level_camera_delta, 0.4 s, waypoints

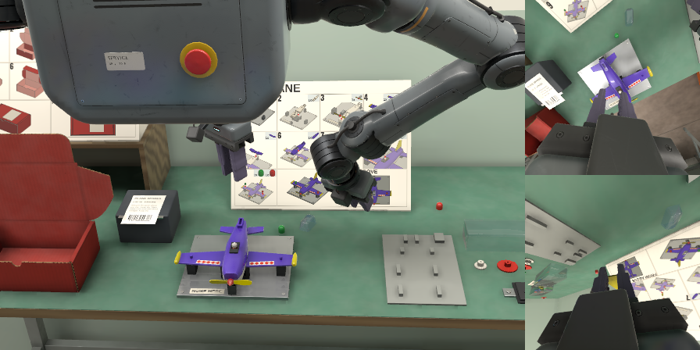R 165 830 1295, 34 81 49, -82 0 57, 19. L -95 720 1260, 6 100 6, 68 0 -74, 26. Base. Camera 1737, -3 50 86, 100 5 0

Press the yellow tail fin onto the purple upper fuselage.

R487497501507487495481 L523500508498493502500
